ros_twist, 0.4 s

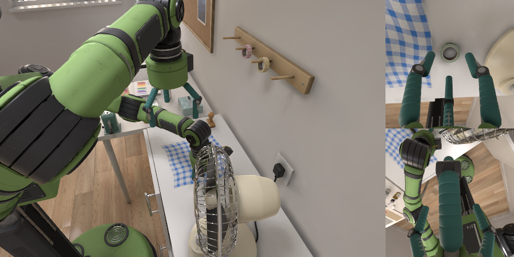R 441 -111 415, 0 0 -100, 0 -100 0, 102. L 549 -71 61, 12 -7 -99, 50 -86 12, 59. Camera 373 -543 739, 20 74 -65, 96 -28 -2

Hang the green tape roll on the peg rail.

right_twist: {linear: {x: 0.000, y: 0.000, z: 0.000}, angular: {x: 0.00, y: 0.00, z: 0.00}}
right_gripper: {position: 0.102}
left_twist: {linear: {x: 0.005, y: -0.006, z: -0.076}, angular: {x: 0.00, y: 0.00, z: 0.00}}
left_gripper: {position: 0.068}
